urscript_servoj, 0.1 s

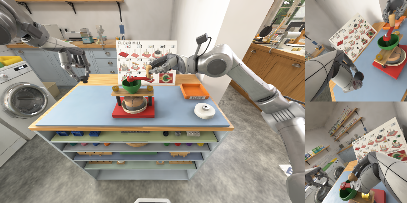R joints 61 52 -29 113 -99 48 -95, 548 14 222, -14 93 -34, 99 15 0, 17, tips 15 31 134, 26 65 135, 7 63 135, -11 47 60. L joints 117 98 -88 132 100 -64 41, 522 293 202, 0 0 -100, -93 36 0, 14, tips 15 -29 134, 17 -70 136, 7 -48 68, -11 -47 60. Torso joints 554. Camera 140 2 384, 77 1 -63, 2 -100 0
servoj([1.0693, 0.9126, -0.5014, 1.9676, -1.7221, 0.8416, -1.6599]) # right
rq_move(213) # right
set_thumb([0.015, 0.031, 0.134]) # right
set_index([0.026, 0.065, 0.135]) # right
set_middle([0.007, 0.063, 0.135]) # right
set_ring([-0.011, 0.047, 0.060]) # right
servoj([2.0412, 1.7057, -1.5333, 2.3011, 1.7423, -1.1228, 0.7102]) # left
rq_move(220) # left
set_thumb([0.015, -0.029, 0.134]) # left
set_index([0.017, -0.070, 0.136]) # left
set_middle([0.007, -0.048, 0.068]) # left
set_ring([-0.011, -0.047, 0.060]) # left
set_torso([0.554])

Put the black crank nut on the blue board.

servoj([1.0697, 0.9113, -0.5021, 1.9673, -1.7229, 0.8412, -1.6590]) # right
rq_move(249) # right
set_thumb([0.012, 0.042, 0.131]) # right
set_index([0.026, 0.059, 0.134]) # right
set_middle([0.006, 0.059, 0.133]) # right
set_ring([-0.011, 0.046, 0.060]) # right
servoj([1.9632, 1.7814, -1.5492, 2.2735, 1.8098, -1.0388, 0.4454]) # left
rq_move(254) # left
set_thumb([0.016, -0.041, 0.131]) # left
set_index([0.018, -0.059, 0.133]) # left
set_ring([-0.011, -0.046, 0.061]) # left
